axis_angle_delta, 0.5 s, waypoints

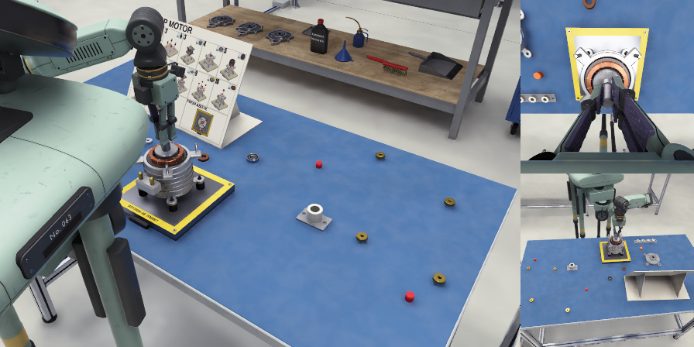R 524 -10 190, 2 -1 -100, -30 -95 1, 13. Base. Camera -305 -509 796, 76 25 -61, 31 -95 0

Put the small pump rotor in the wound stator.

position: -0.1 0.1 -0.9; gripper: 0.0
base: 0.0 0.0 0.0
